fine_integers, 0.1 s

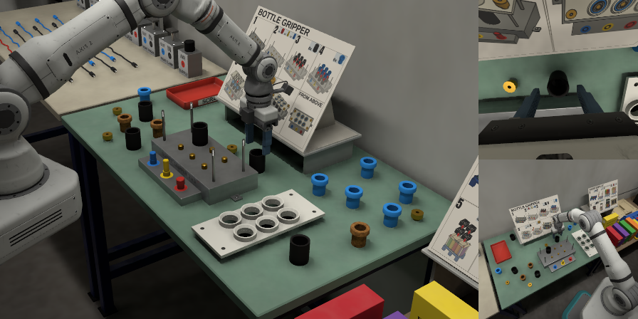R 680 -199 900, 0 0 -100, -33 -94 0, 66. Base. Camera -579 -1070 1731, 70 52 -50, 60 -80 1
67956,-19918,89997,-30935,5281,30,6574,0,0,0

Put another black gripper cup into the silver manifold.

67939,-19926,89592,-30966,5311,-22,6574,-11,0,1
